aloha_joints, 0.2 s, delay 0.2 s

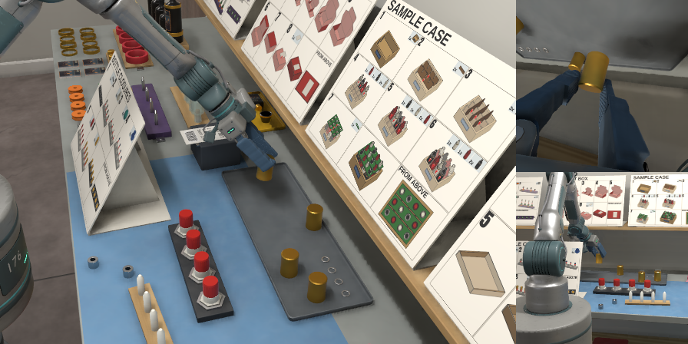R joints -25 39 101 -84 18 103, 707 225 139, 67 -4 -74, 3 100 -3, 36. Torso joints 167. Base. Camera 713 -993 881, -2 84 -54, 100 4 2
[-0.429, 0.676, 1.756, -1.465, 0.320, 1.793, 0.40, 0.167, 0.000, 0.000, 0.000]

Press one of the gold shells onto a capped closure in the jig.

[-0.354, 0.498, 1.854, -0.656, 0.329, 0.738, 0.29, 0.167, 0.000, 0.000, 0.000]
